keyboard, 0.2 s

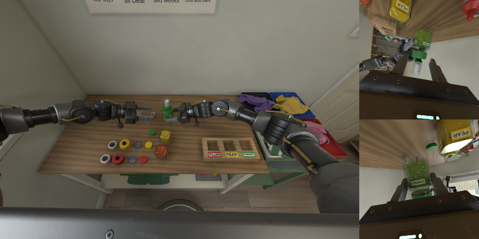R -52 561 471, -88 44 19, -21 1 -98, 58. L -151 505 440, 88 39 27, -29 -3 96, 54. Base. Camera 679, 0 79 62, 100 0 0

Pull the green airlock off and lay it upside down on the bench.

R> x13 L> d17 r10 w8 i4 q1 l15
